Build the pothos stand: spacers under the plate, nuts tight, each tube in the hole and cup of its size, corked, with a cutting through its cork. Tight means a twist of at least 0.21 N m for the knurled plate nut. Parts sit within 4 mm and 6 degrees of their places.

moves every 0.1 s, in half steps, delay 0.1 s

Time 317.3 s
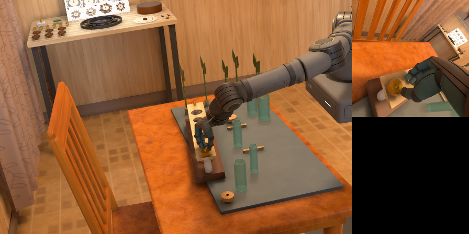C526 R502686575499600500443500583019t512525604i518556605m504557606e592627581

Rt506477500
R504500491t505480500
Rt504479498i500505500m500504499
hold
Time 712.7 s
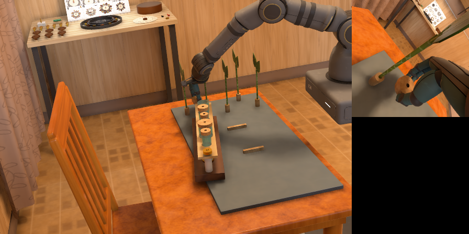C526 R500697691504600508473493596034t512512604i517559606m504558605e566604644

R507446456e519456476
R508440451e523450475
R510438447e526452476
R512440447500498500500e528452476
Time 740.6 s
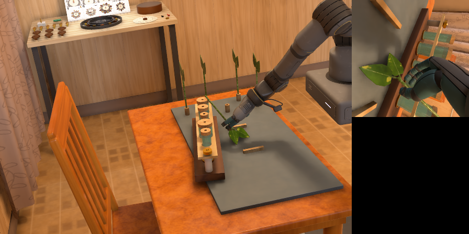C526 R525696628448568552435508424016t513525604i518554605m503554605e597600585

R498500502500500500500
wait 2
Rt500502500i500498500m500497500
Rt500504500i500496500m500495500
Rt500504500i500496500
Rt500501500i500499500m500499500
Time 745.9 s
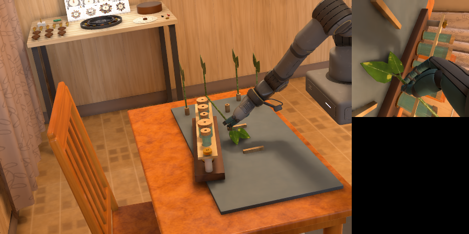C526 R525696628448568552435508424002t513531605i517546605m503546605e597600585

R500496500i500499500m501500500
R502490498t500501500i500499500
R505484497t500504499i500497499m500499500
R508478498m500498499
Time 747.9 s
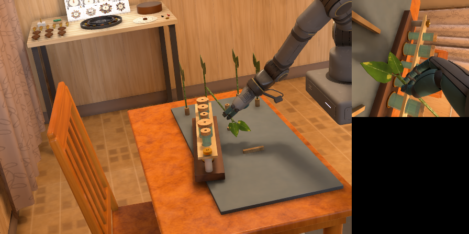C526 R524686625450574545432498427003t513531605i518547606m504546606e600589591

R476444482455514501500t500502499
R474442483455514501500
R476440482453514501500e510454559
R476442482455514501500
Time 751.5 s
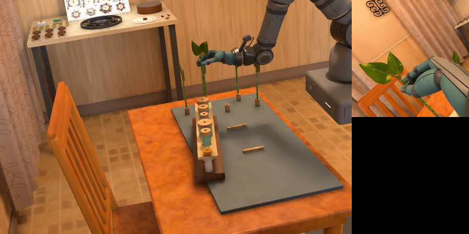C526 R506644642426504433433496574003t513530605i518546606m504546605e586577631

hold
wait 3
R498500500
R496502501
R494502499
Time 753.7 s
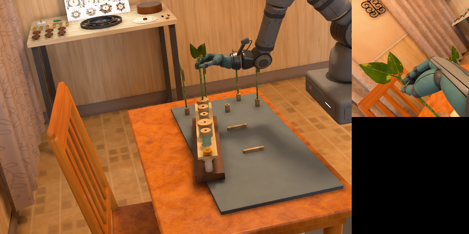C526 R505646642425501434434499575003t513530605i518546606m504546605e583579630

R496504501
R498504500
R498504500
hold
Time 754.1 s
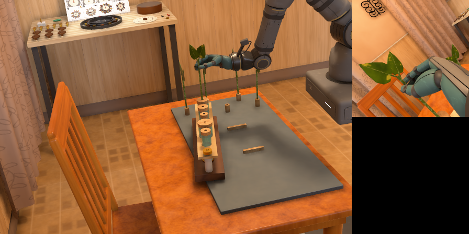C526 R504647642425502434434499575003t513530605i518546606m504546605e583579630

R498502502
R500502502
hold
hold
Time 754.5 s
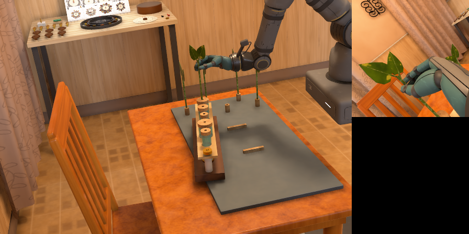C526 R504647642425502434434499575003t513530605i518546606m504546605e582580630

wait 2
R500504502
R500508502498500500500
R501512504
R501514504
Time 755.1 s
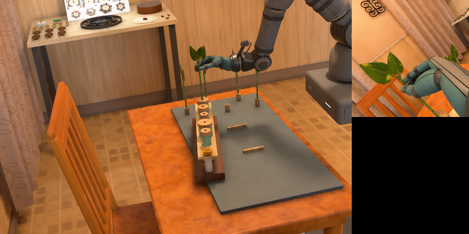C526 R504648642425501434434499575003t513530605i518546606m504546605e582580630

R503516504
R503518504498500502500
R502518502
R500522502
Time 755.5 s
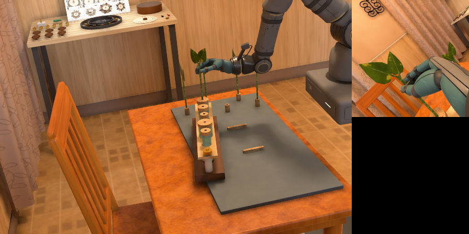C526 R505651642425501434434499575003t513530605i518546606m504546605e579583631

R498524500
R498528500
R498530500
R500532500
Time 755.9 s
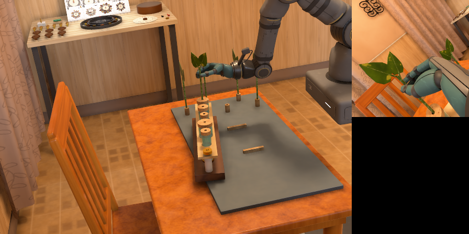C526 R505655642425500434434499575003t513530605i518546606m504546605e576586631

R500532500
R500532500
R502530500
R502524500e487522495
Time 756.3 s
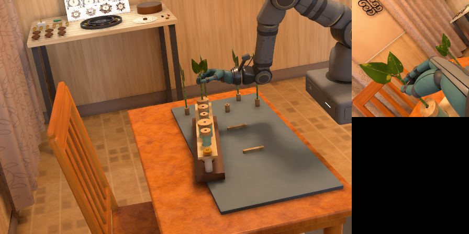C526 R505661642425499434434499575003t513530605i518546606m504546605e573591631

R500516500
R500508500
hold
hold
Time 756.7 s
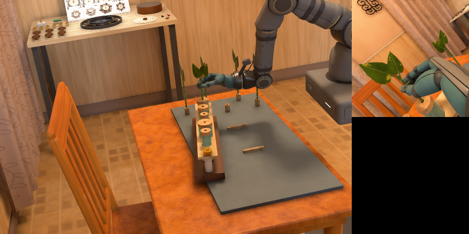C526 R505664642425500434434499575003t513530605i518546606m504546605e571594630

R500504500
R498508500
R498514498
R498518498
R500522498
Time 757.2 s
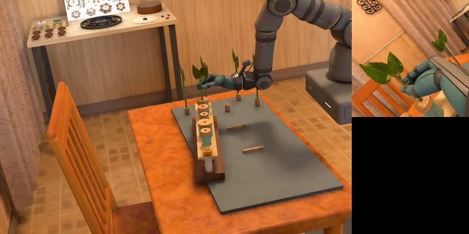C526 R505665642425500434434499575003t513530605i518546606m504546605e570595631

R500522500
R500524502
R498522502
R498518500
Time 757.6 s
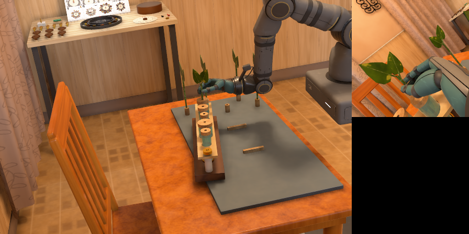C526 R505669642425500434434499575003t513530605i518546606m504546605e568599631

R498510500
hold
R500502500
hold
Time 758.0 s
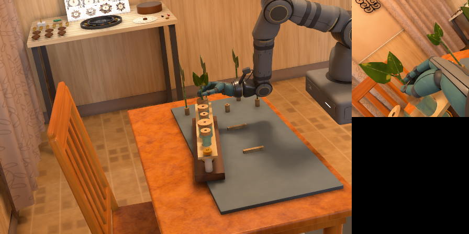C526 R504672642425500434434499575003t513530605i518546606m504546605e567601631

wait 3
Rt500501500i500499500
Rt500499500i500501500m500501500
Rt500498500i500502500m500502500
Rt500498500i500503500m500503500
Rt500497500i500505500m500504500
Rt500492500i500509500m500509500
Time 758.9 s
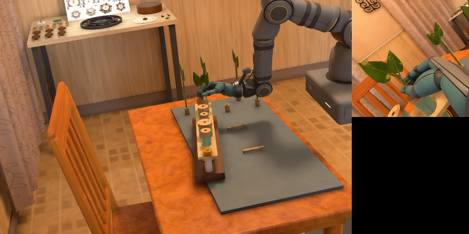C526 R504672642425500434434499575006t513529605i518548606m504548605e567601631

Rt500494500
hold
hold
hold
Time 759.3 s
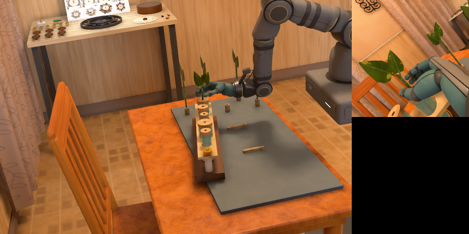C526 R504672642425500434434499575021t513522605i518556606m504557605e567601631

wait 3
R503498504
R506498507
R513500514
R519502521
R526500527
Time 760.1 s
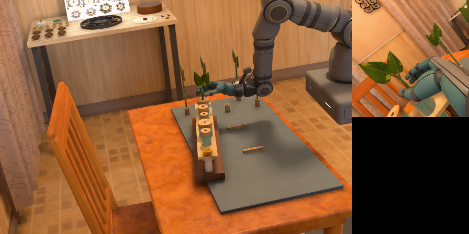C526 R505672643425500434434499575022t513522605i518557606m504557605e567601632

R531498530500502500500
R532498534500508500500
R530500535500516500500
R526502536500524500500e500498502
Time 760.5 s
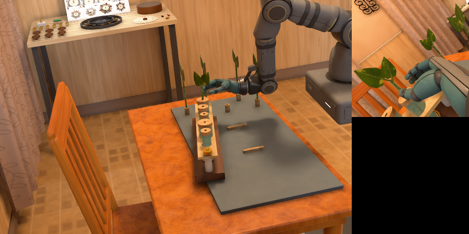C526 R510672647424500435435499576022t513522605i518557606m504557605e567601634

R521504534500532500500
R519506531500538500500
R517508531500542500500
R519510531498542500500
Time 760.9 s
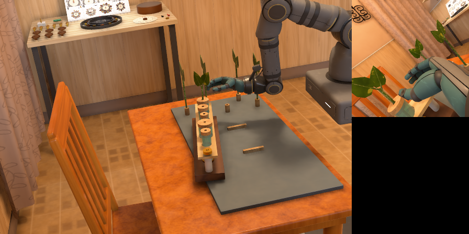C526 R514672654414500449449499586022t513522605i518557606m504557605e567600634

R517512531500542500500
R515510532500542500500
R512510530500542500500
R512510530500542500500
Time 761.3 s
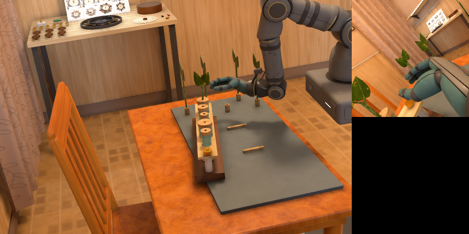C526 R517674660404500472472499596022t513522605i518557606m504557605e567600635

R512512530500542500500
R512510536500544500500
R511510543500544498500i500499500m500499500
R506508550498544498500
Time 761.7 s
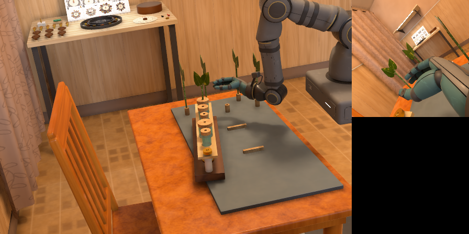C526 R519676666400500497497499600022t513522605i518557606m504557605e567602636

R505508554500542498500t500501500
R500508559500542498500
R496508562500542498500m500499500
R494508562498542498500
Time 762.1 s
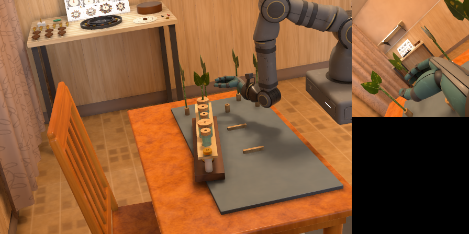C526 R520677676403500523523499597021t513523605i518556606m504556605e566603639

R494506560498538498500
R491506555500532498500
R487504548500526498500i500499500
R479504539500518498500
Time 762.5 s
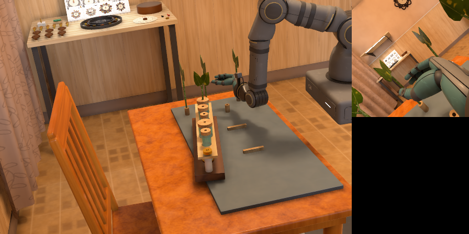C526 R519679688410502544544499590020t513523605i518556606m504555605e566605642

R474502532500512498500
R471502526
R470500523
R471498520
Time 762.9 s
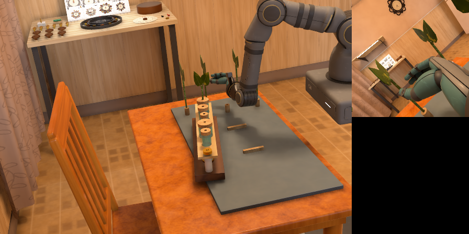C526 R515680694415503552552499585019t513523605i518555606m504555605e565607644

R475498517
R482500512
R489500506
hold
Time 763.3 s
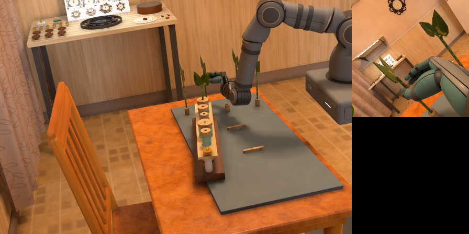C526 R511679697415502552552499585019t513523605i518555606m504555605e565609646

hold
hold
Rt500506500i500494500m500495500
hold
Rt500506500i500494500m500494500
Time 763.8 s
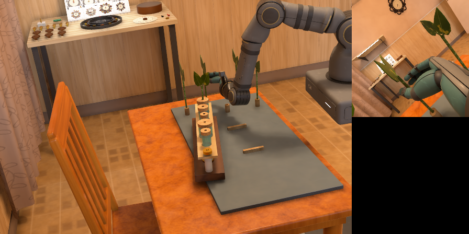C526 R510680697415503552552499585014t513526605i518552606m504553606e565609646

Rt500502499i500498499m500499499
Rt500506498i500495498m500498499
Rt500503500i500498500m500497500
Rt500503499i500499500m500499500
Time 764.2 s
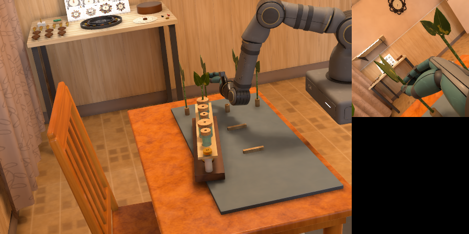C526 R510680697415503552552499585005t513531604i518547605m504549605e565609646

Rt500504499i499497499m500499500
hold
Rt500505499i500496499m500498500
hold
Rm500499499
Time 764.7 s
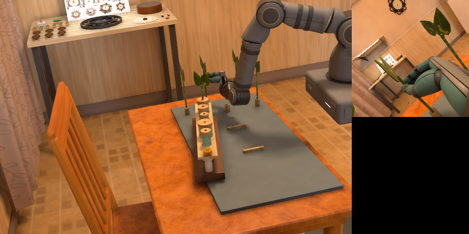C526 R510679697415503552552499585003t513532604i518547605m504548605e565609646

Rm500499499
hold
Rt500502499i500498499
Rt500499500i499500500m500500501
Ri500501500m500501500
Rt500499500i500502500m500502500
Rt500498500i500503500m500503500
Rt500497500i500503500m500503500
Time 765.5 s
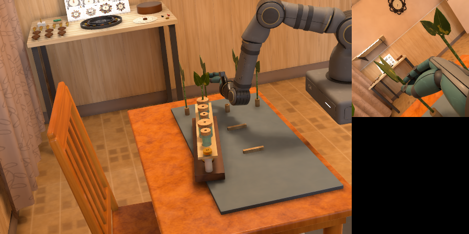C526 R510680697415503552552499585006t513530604i518548605m504549605e565609646

Rt500496500i500504500m500503500
hold
Rm500502500
Rt500499500i500501500
hold
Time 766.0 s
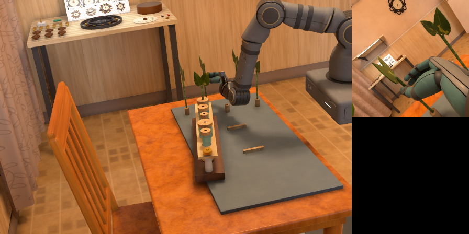C526 R510680697415503552552499585014t512526604i518553605m504553605e565609646

hold
R498500500
R496500501
R494500501
R495500503
hold
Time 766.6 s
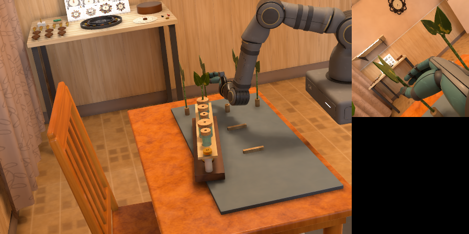C526 R509680697415503552552499585014t512526604i518553605m504553605e565609646

hold
R500500500
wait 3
Rt500503500i500498500m500497500
Rt500505500i500495500m500495500
Rt500505500m500495500
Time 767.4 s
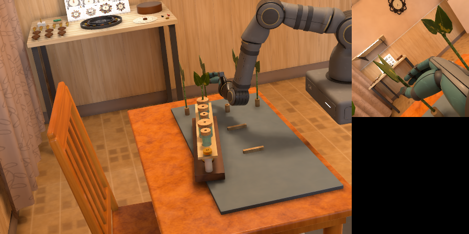C526 R509680697415503552552499585014t512526604i518553605m504553605e565609646

Rt500501500i500499500m500499500
Rt501505498i500497499m500498499
Rt500501500i500498500m500498500
Rt500502500i500498500m500499500
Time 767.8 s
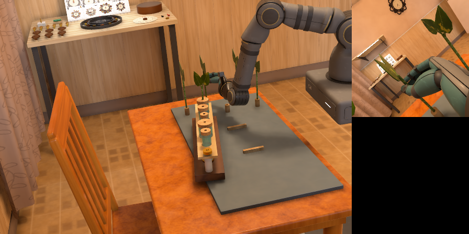C526 R509680697415503552552499585005t513531604i518549605m504549605e565609646

Rt500504499i500498499m500499499
Rm500499499
Rt501505498i499497499m500498499
Rm500498500
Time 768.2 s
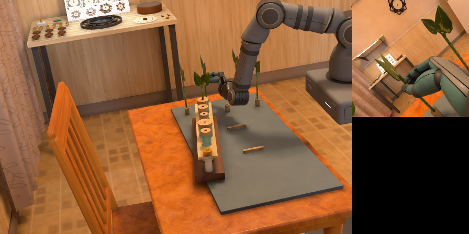C526 R509680697415503552552499585002t513533604i518547605m504548605e565609646

Rt500503499
hold
hold
Rt500502500i500499500m500499500
Rt500501500i500501500m500501500
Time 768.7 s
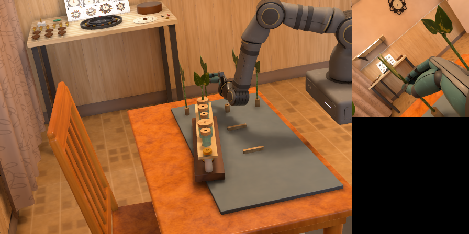C526 R509680697415503552552499585002t513533604i517547605m504547605e565609646

Rt500499500
Rt500498500i500502500m500502500
Rt500497500i500502500m500503500
Rt500496500i500504500m500504500
Rt500496500i500504500
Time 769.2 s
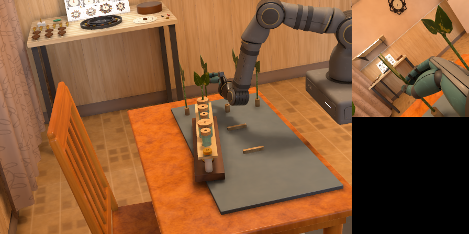C526 R509680697415503552552499585006t513531604i517549605m504550605e565609646

Rt500496500m500502500
hold
Rm500501500
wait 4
R502500500
R504500499
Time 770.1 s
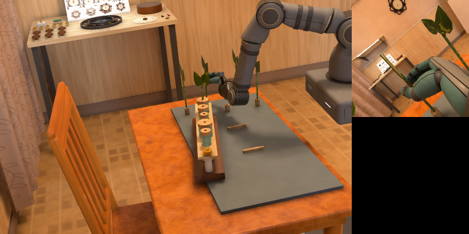C526 R509680697415503552552499585014t512526604i517553605m504553605e565609646

hold
R504500499
hold
hold
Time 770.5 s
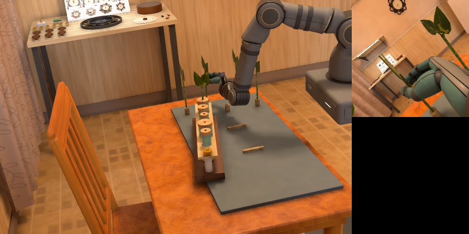C526 R510680697415503552552499585014t512526604i517553605m504553605e565609646

hold
Rt500501500i501498500m500497500
Rt500503500i501496500m500495500
Rt500503501m500495500
Rt500503501i500496500m500496500
Rt500504500
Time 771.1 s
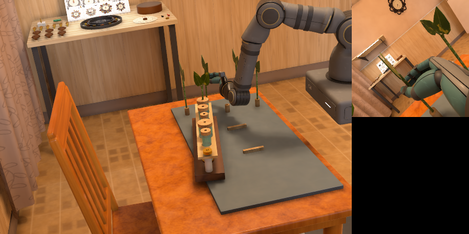C526 R510680697415503552552499585008t513528604i518549605m504549605e565609646

Rt500504498i499497499m500498499
Rt500502500i500499500m500499500
hold
Rt501504499i500498499m500498499
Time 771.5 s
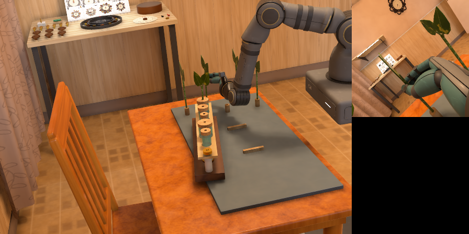C526 R510680697415503552552499585003t513531604i518547605m504547605e565609646

Rt501505498
hold
Ri500498500m500498499
hold
Rt500503499
R500498498
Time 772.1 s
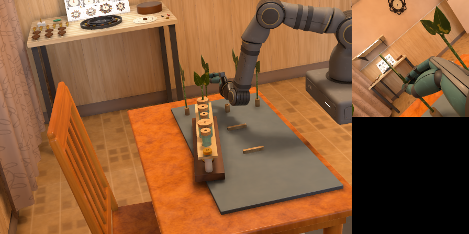C526 R510680697415503552552499585000t513533604i518546605m504546605e565609646

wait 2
Rt500502500m500499500
Rt501500500i500499500m500499500
Rt500499500i500501500m500501500
Rt500498500i500502500m500502500
Rt500498500i500503500m500503500
Rt500497500i500503500m500503500
Rt500495500i500506500m500505500
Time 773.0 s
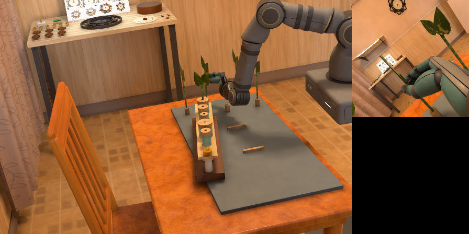C526 R510680697415503552552499585005t513531604i518548605m503549605e565609645

R500500500t500495500
Rm500503500
hold
hold
Rt500499501
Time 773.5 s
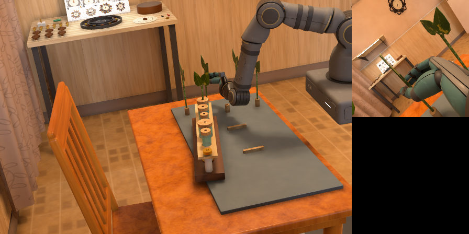C526 R510680697415503552552499585016t512525604i518554605m503554605e565609645

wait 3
R502500500
hold
R504498499
R504498499
R504498499
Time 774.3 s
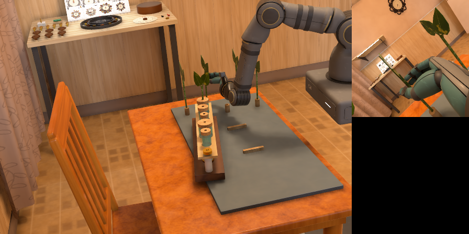C526 R510680697415503552552499585016t512525605i518554605m503554605e565609645

R504498497
hold
hold
hold
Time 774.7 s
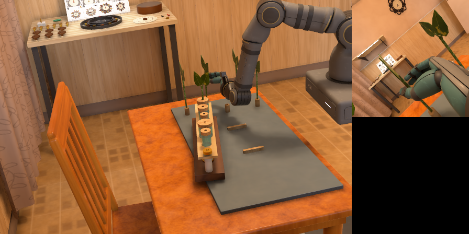C526 R511679696415503552552499585016t512525605i518554605m503554605e565608645

hold
Rt500506500i500496500m500495500
hold
Rt500506500i500495500m500495500
Rt500502499i500499500m500499500
Rt501506498i500497499m500498499
